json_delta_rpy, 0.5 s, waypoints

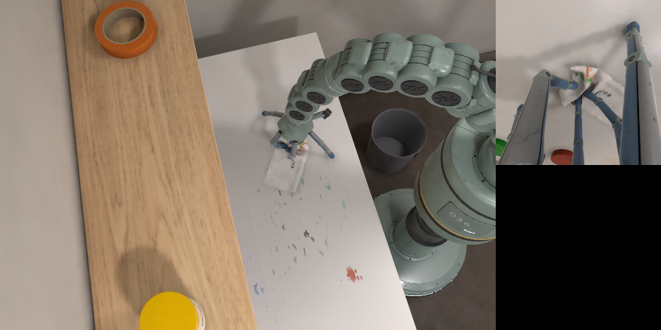R 145 -511 9, 2 -9 -100, 100 -5 3, 9, tips 0 -10 187, 123 -40 179, 6 9 187, -6 9 187, -118 -38 182. Camera 648 -246 1341, -27 -24 -93, -53 84 -6

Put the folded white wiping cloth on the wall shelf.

{"arm": {"position": {"x": -6.9, "y": -1.0, "z": 0.3}, "rotation": {"roll": 1.2, "pitch": 0.3, "yaw": 0.0}, "grip": 0.00, "thumb": {"thumb_x": 0.0, "thumb_y": 6.4, "thumb_z": -0.7}, "index": {"index_x": -9.2, "index_y": 3.4, "index_z": 5.8}, "middle": {"middle_x": -3.8, "middle_y": -5.0, "middle_z": -0.6}, "ring": {"ring_x": 4.5, "ring_y": -6.0, "ring_z": -0.4}, "little": {"little_x": 8.6, "little_y": 3.2, "little_z": 5.2}}}
